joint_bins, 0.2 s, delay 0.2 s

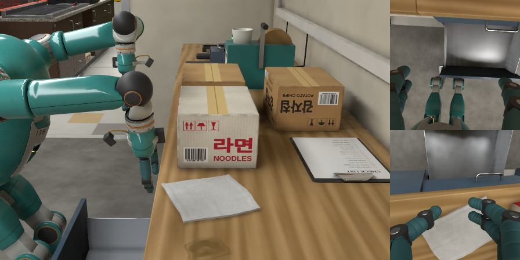R joints 91 90 -58 65 -68 92 87, 547 -490 937, 7 29 -96, -6 96 28, 39, tips 0 -29 146, 12 27 146, -12 27 146. L joints 125 34 -66 93 -77 100 -1, 436 -51 994, 0 0 -100, 0 -100 0, 126, tips 0 75 145, 12 -74 147, -12 -74 147. Torso joints 388. Camera 650 -1397 1387, 0 94 -35, 100 0 0

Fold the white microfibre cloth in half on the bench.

153 111 105 119 120 128 123 81 128 128 128 128 128 128 128 128 128 127 127 130 128 127 130 129 255 128 128 128 128 128 128 128 128 128 128
